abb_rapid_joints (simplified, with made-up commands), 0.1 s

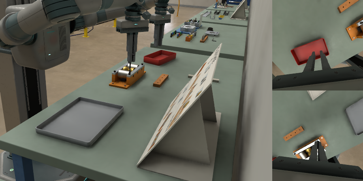R joints 113 24 -94 100 -68 91 -66, 556 -58 130, 0 1 -100, -61 -79 -1, 4. L joints 106 59 -87 107 -77 104 -154, 543 361 108, -1 0 -100, -41 -91 1, 22. Torso joints 546. Base. Camera 986 -1111 467, -33 86 -39, 93 38 5
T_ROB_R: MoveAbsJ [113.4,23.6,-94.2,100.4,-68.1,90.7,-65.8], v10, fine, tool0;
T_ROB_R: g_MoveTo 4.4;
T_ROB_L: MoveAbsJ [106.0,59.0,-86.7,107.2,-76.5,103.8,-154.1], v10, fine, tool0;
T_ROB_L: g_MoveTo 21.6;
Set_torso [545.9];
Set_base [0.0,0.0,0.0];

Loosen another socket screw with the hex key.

T_ROB_R: MoveAbsJ [112.5,23.3,-94.4,100.4,-68.8,91.1,-69.0], v40, fine, tool0;
T_ROB_R: g_MoveTo 0.0;
T_ROB_L: MoveAbsJ [106.0,58.9,-86.7,107.1,-76.5,103.8,-154.2], v10, fine, tool0;
